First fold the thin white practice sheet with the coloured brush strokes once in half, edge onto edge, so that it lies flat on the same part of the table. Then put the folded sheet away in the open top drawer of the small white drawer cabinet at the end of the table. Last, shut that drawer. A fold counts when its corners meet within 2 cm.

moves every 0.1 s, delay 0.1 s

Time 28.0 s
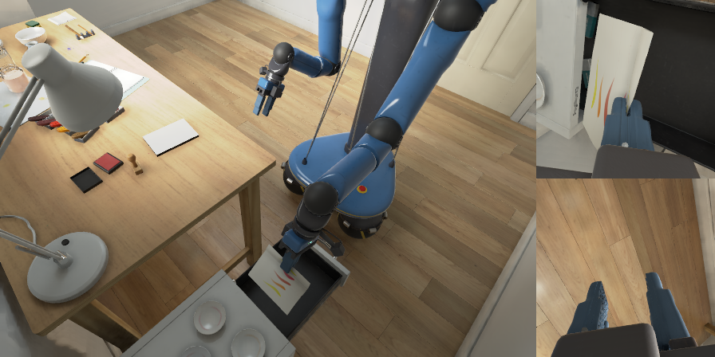C551 R492690488464587466429450449038e565677556 L513693334471591470564542564002e581647412

R500518500e500520500 L500518500e500520500
R500519500e500520500 L500519500e500520500
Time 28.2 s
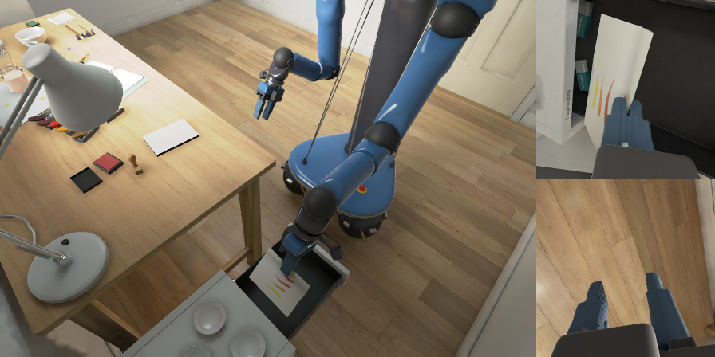C551 R492694488464587466429450449038e565681556 L513697334471591470564542564002e581652412

R500520500e500520500 L500519500e500520500
R500519500e500520500 L500519500e500520500
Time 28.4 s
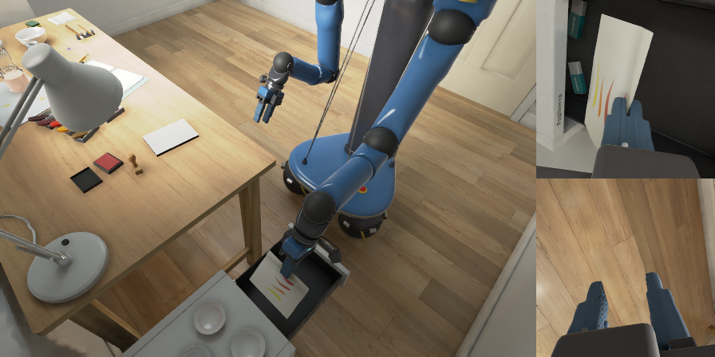C551 R492699488464587466429450449038e565686556 L513701334471591470564542564002e581656412

R500518500e499520500 L500518500e500520500
R500516500e498520499 L500516500e500520500
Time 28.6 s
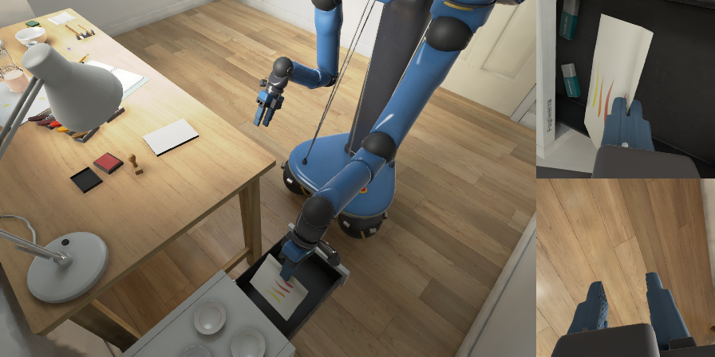C551 R492703488464587466429450449038e565690556 L513706334471591470564542564002e581661412

R500511500e497518498 L500511500e500517500
R500506500e498511498 L500506500e500510500
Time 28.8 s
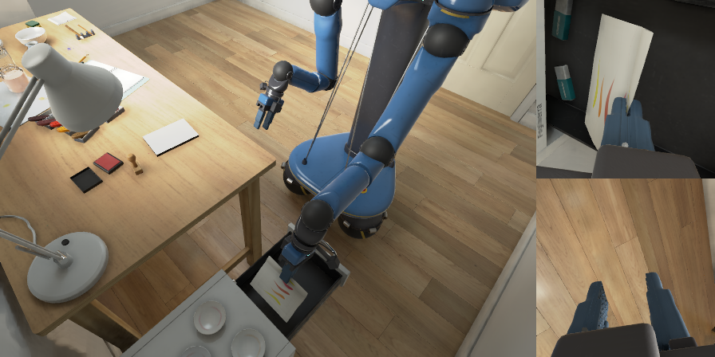C551 R492706488464587466429450449038e564695556 L513708334471591470564542564002e581665412

hold
hold
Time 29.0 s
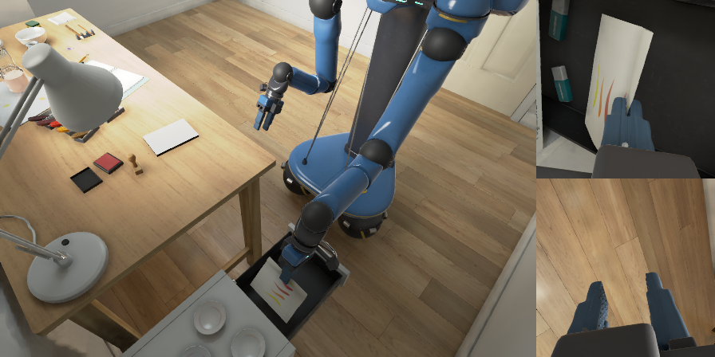C551 R492706488464587466429450449038e564696555 L513709334471591470564542564002e581665412

L501505501
L501512502
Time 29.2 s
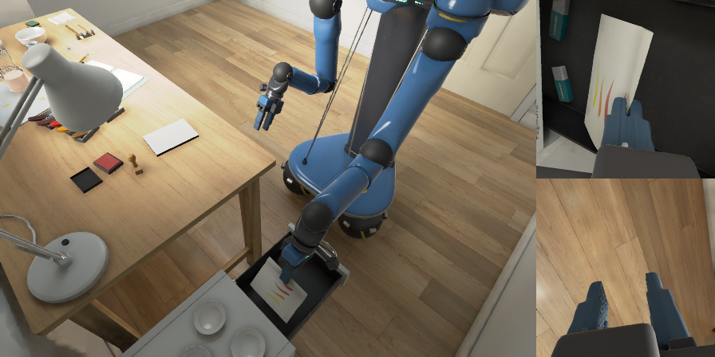C551 R492706488464587466429450449038e564695555 L513710334471591470564542564002e581666412

L503521503
L504526504
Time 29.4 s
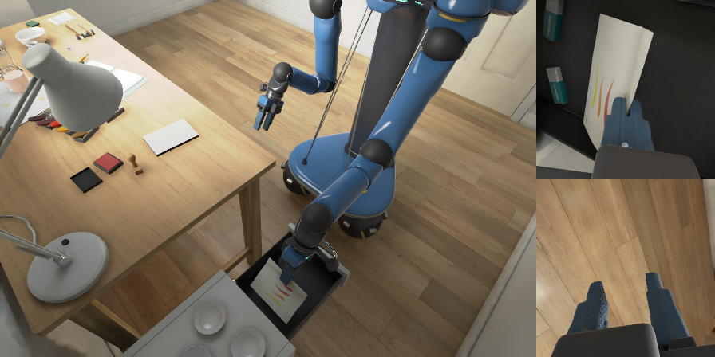C551 R492707488464587466429450449038e564695556 L513714334471591470564542564002e582667413

L505526504502500499500
L504522504503500498500
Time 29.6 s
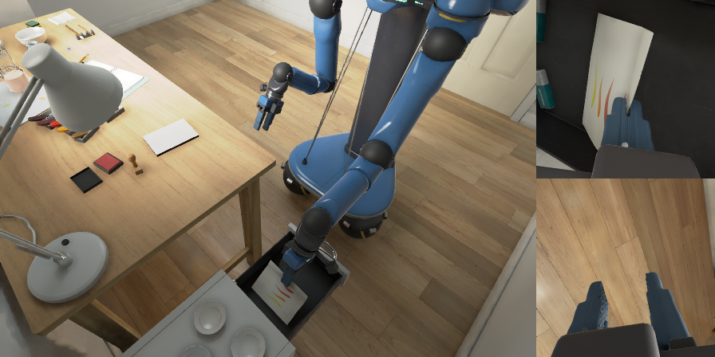C551 R492707488464587466429450449038e564695556 L514720335471591471564541565002e582668414

L504518504503500497500
L504514504502500497500
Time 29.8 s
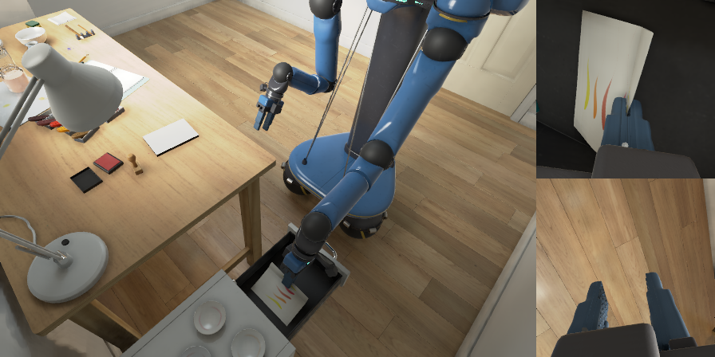C551 R492707488464587466429450449038e564695556 L515724336473593474565538566002e582667413

L503510503502500497500
L502507503
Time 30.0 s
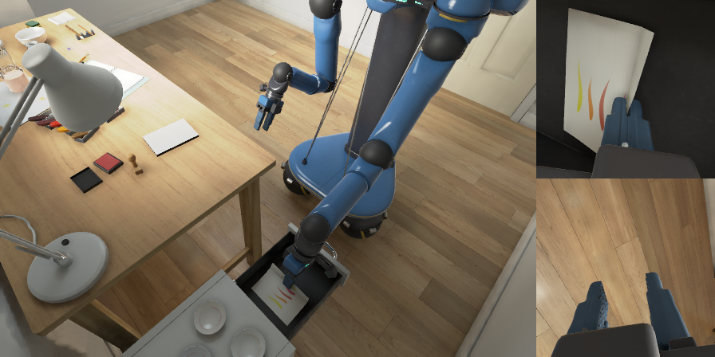C551 R492707488464587466429450449038e564695556 L516727337475594475566535566002e582666413

hold
hold
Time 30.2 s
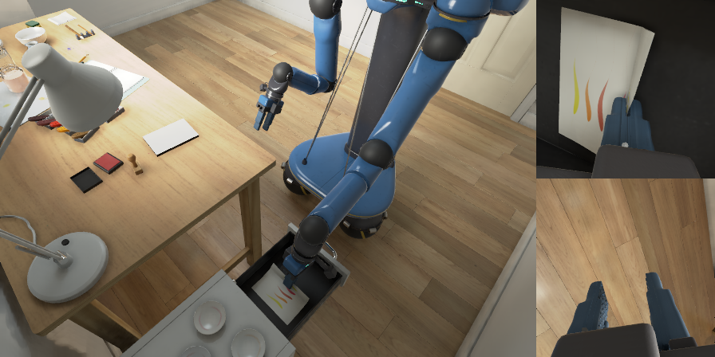C551 R492707488464587466429450449038e564695556 L516728337476594475566535566002e582667413

hold
L500500500501500500536
hold
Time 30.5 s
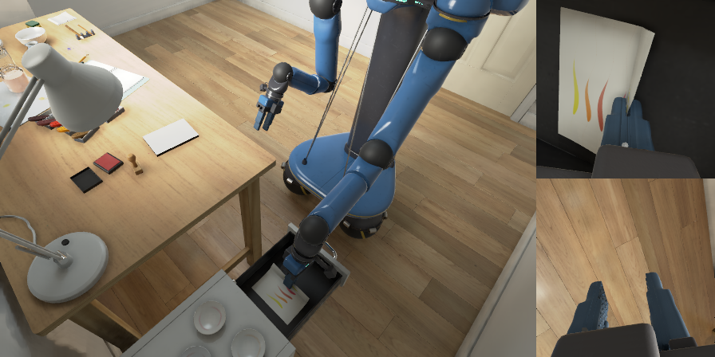C551 R492707488464587466429450449038e564695556 L516728337476594475566534567002e581666413

L501500500500500500500
hold
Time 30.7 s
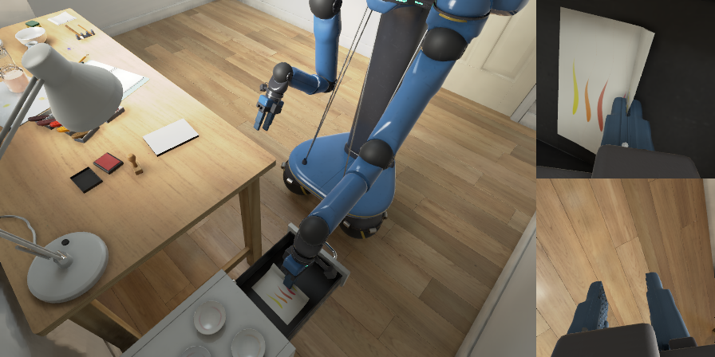C551 R492707488464587466429450449038e564695556 L516728337476594476566534567005e581666413

L500499500
hold
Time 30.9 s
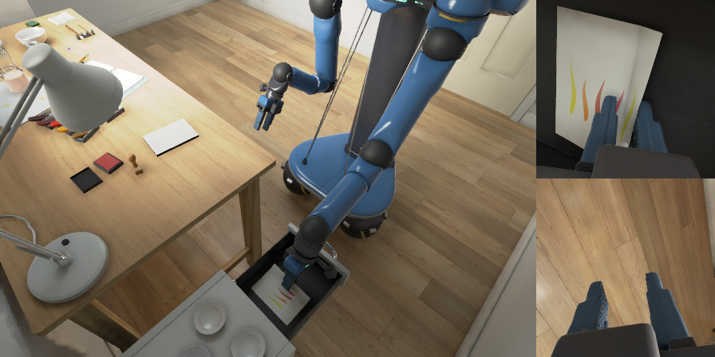C551 R492707488464587466429450449038e564695556 L516728337476594476566534567033e582666413

hold
hold
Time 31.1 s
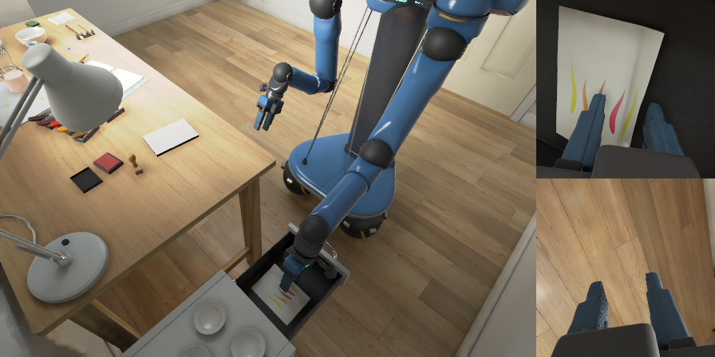C551 R492707488464587466429450449038e564695556 L516727337476594476566534567038e581666413

L501497501
L502491502
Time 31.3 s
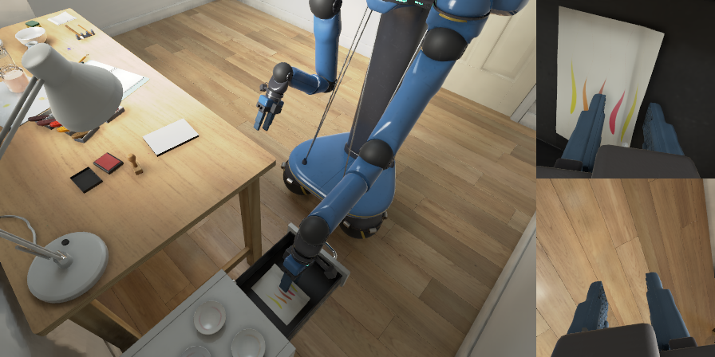C551 R492707488464587466429450449038e564695556 L516727337476594476566534567038e582667413

L504482504
L506472506
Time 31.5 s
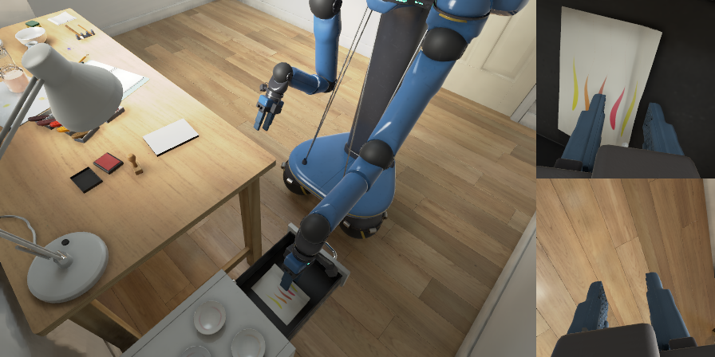C551 R492707488464587466429450449038e564695556 L517723338476594476566534567038e582668414

L509465509
L513462513499500500500
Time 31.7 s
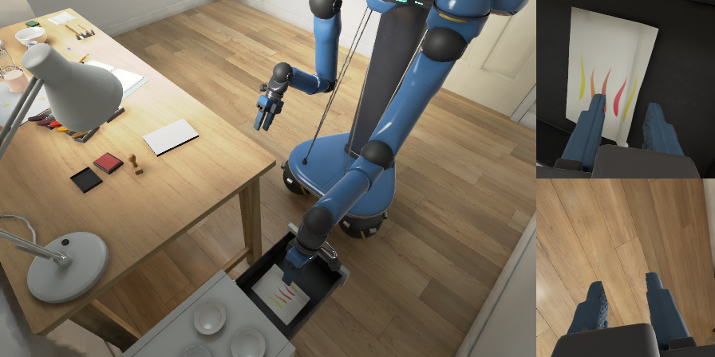C551 R492707488464587466429450449038e564695556 L519715340476594476566534567038e584670415

L518464517499500501462
L522470522
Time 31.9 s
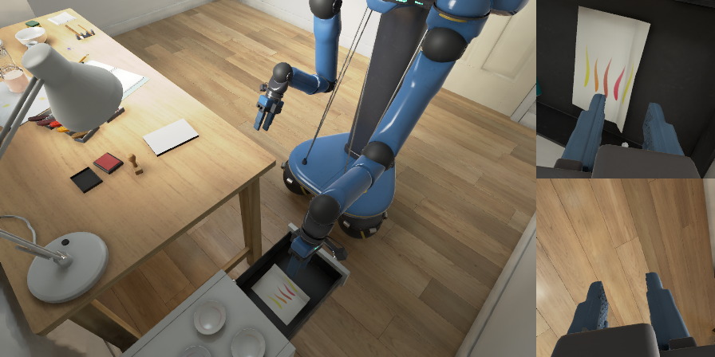C551 R492707488464587466429450449038e564695556 L523707344475593474566536566038e587674418

L526479526500500500500
L530489530500500500500
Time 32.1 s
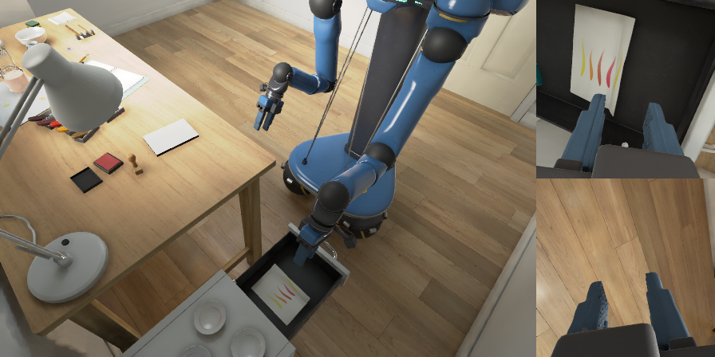C551 R492707488464587466429450449038e564695556 L529702350474593474566536566031e590678422

L533498532499500501500
L532504532498500502500
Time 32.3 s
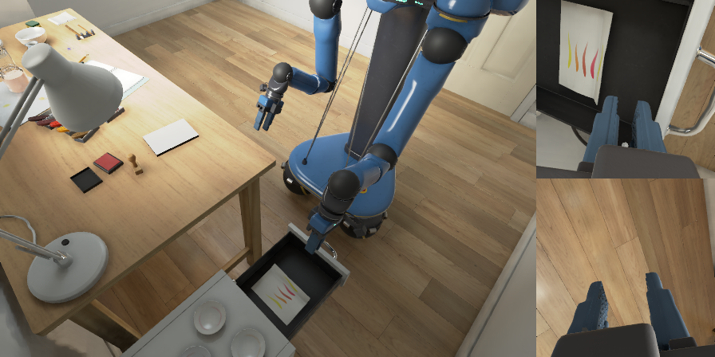C551 R492707488464587466429450449038e564695556 L536701357474593473565538566002e595684428

L527514527498500502500
L519526519497500503500
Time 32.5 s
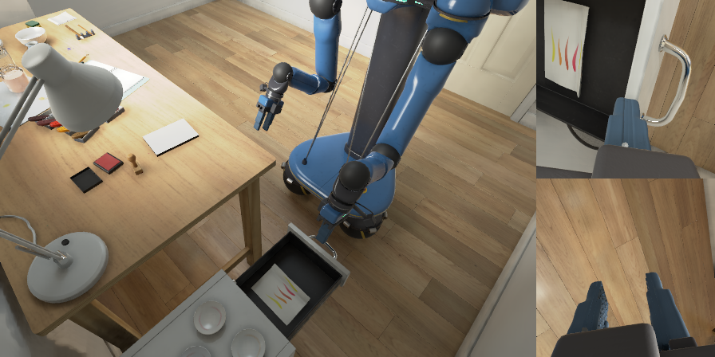C551 R492707488464587466429450449038e564695556 L542704363472592471564540565000e601689435

L510530510498500503500
L503525503499500501500
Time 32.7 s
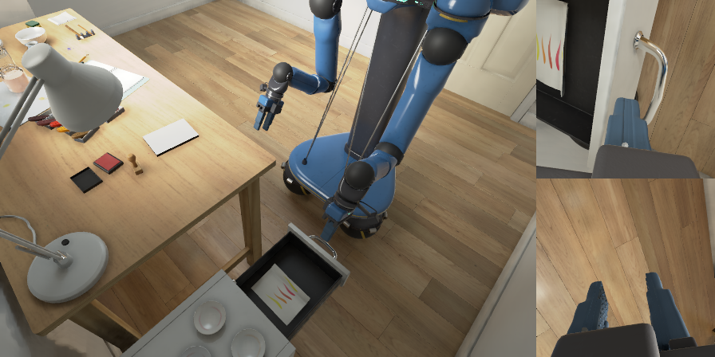C551 R492707488464587466429450449038e564695556 L544710366470590469563543564000e606692440

L500516500
hold
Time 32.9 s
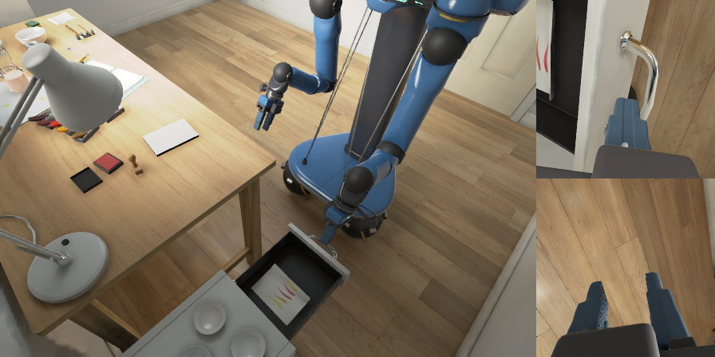C551 R492707488464587466429450449038e564695556 L544714366470590469563543564000e607693442

L500501500
hold
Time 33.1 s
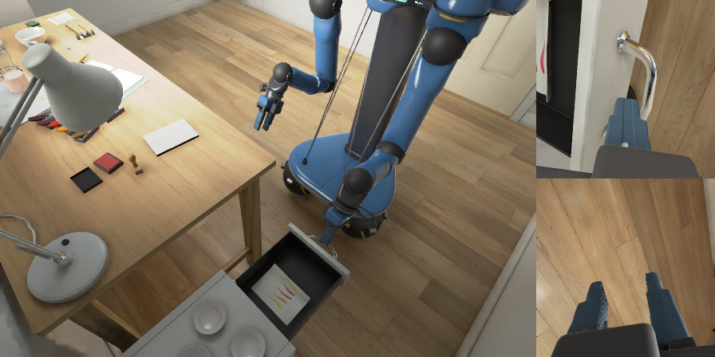C551 R492707488464587466429450449038e564695556 L544715366470590469563543564000e607693442

hold
L497500497
L494500494500500501500
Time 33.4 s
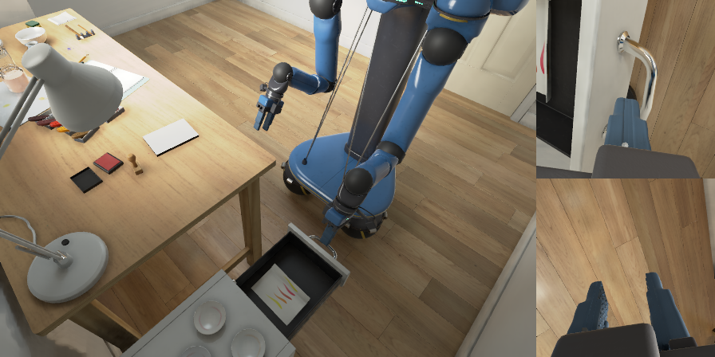C551 R492707488464587466429450449038e564695556 L544715365470590469563543564000e607692442

L488501488499500501500
L482501482498500502500
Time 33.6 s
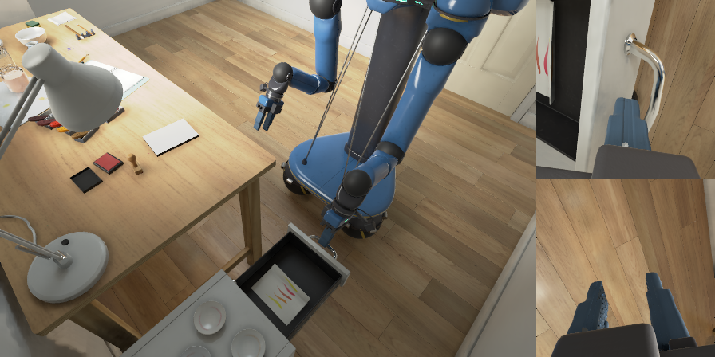C551 R492707488464587466429450449038e564695556 L541715363469590468563544564000e605692440

L476501476496500504500
L470501470493500507500
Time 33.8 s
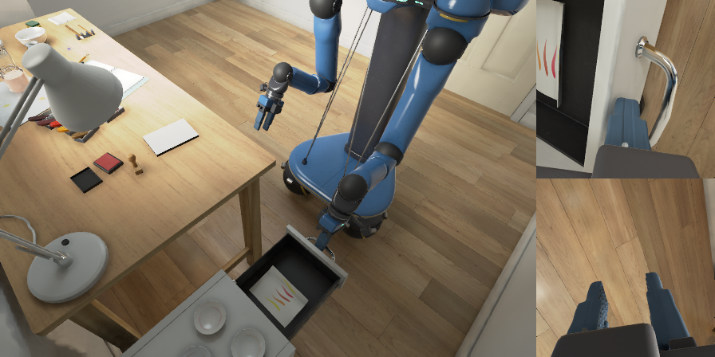C551 R492707488464587466429450449038e564695556 L536715358466588466562548562000e603690436

L467501467492500508500
L466500466491500509500
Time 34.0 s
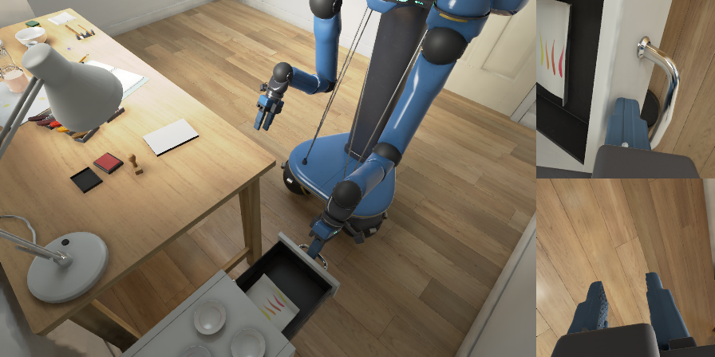C551 R492707488464587466429450449038e564695556 L529715350461584461559555559000e600688433

L465500465491500509500
L465499465491500509500
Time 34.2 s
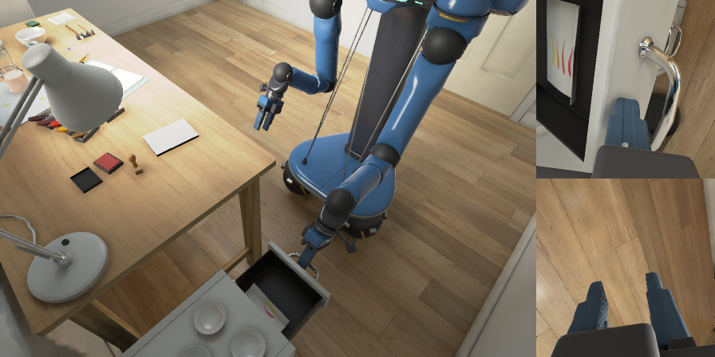C551 R492707488464587466429450449038e564695556 L521716342456578455555563555000e596685429

L465499466490500510500
L465499466490500510500
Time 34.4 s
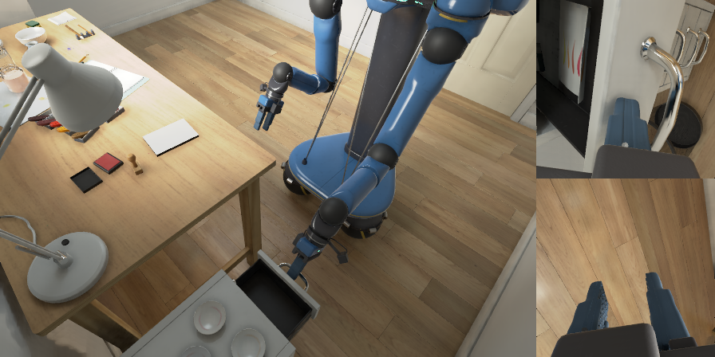C551 R492707488464587466429450449038e564695556 L513716334451571450550570550000e593681425

L467499467492500509500
L469499470493500508500
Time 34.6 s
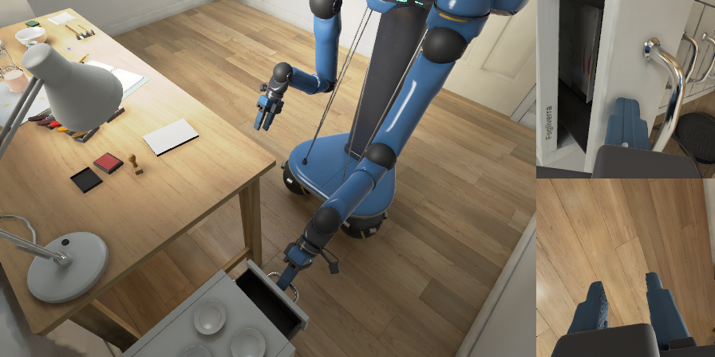C551 R492707488464587466429450449038e564695556 L506716327446564446545577546000e588676420

L475499476494500506500
L481499482496500503500
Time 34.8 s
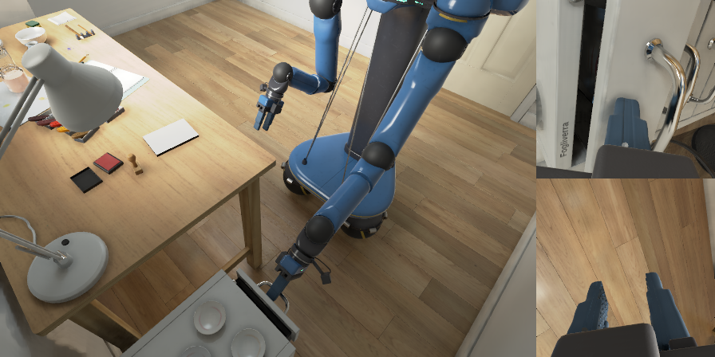C551 R492707488464587466429450449038e564695556 L500716321443559443541581542000e584671416

L486499486
L490499489
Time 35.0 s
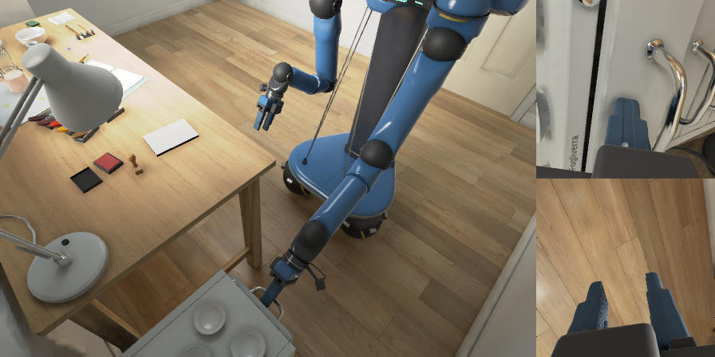C551 R492707488464587466429450449038e564695556 L497715318443558442541582541000e581665412

L493499493
L496499496
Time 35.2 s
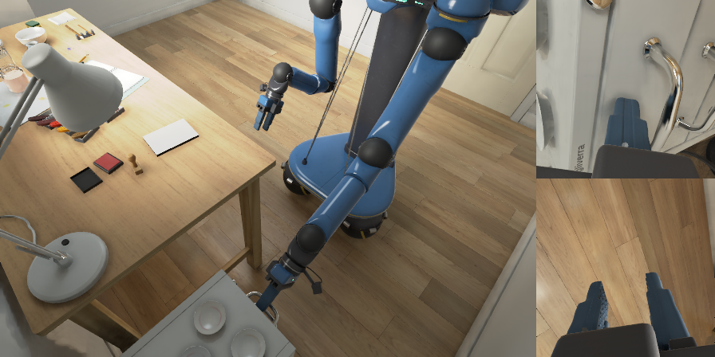C551 R492707488464587466429450449038e564695556 L495715316443558442541582541000e578661409

hold
hold
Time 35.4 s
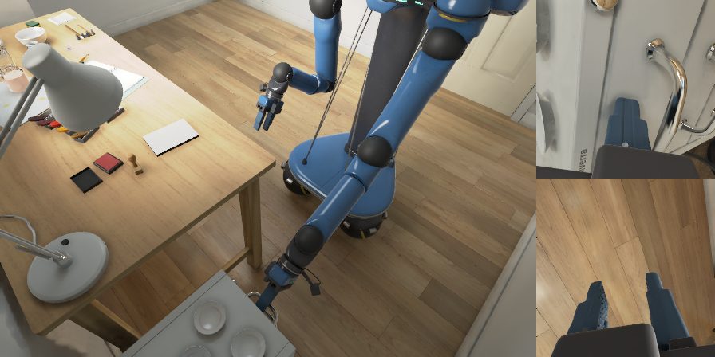C551 R492707488464587466429450449038e564695556 L495715316443558442541582541000e578659409

L500500500
hold
hold
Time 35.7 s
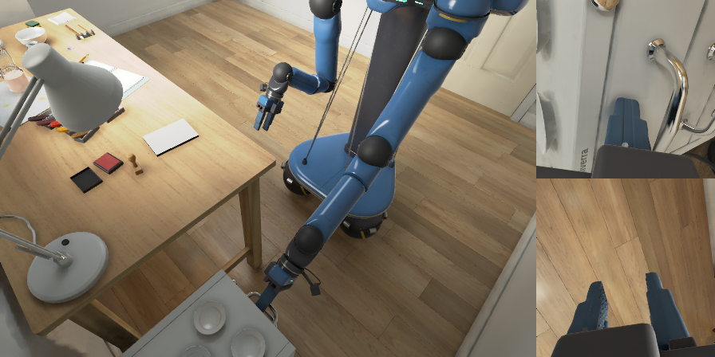C551 R492707488464587466429450449038e564695556 L495715316443558442541582541000e578659409

L503498503500500500540
L507496507500500500540
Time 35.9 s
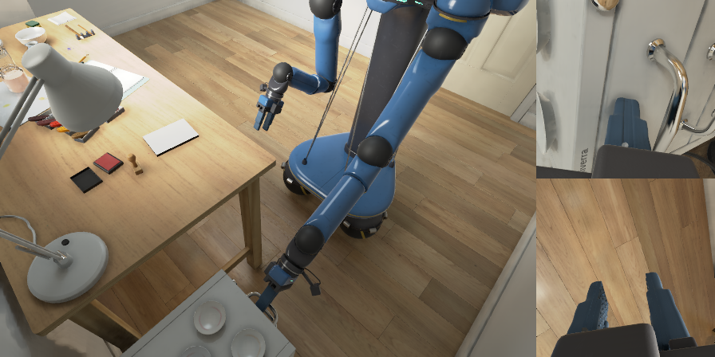C551 R492707488464587466429450449038e564695556 L495715316443558442541582541000e579661410

L513490512501500499540
L518482517502500498540
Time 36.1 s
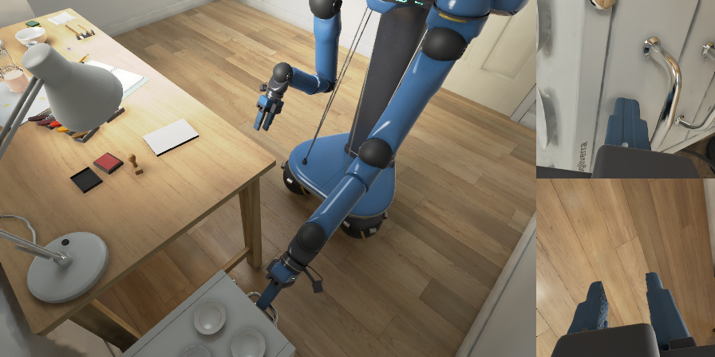C551 R492707488464587466429450449038e564695556 L498713319443559442541581542005e582667413

L521475521504500497540
L522470522505500495528
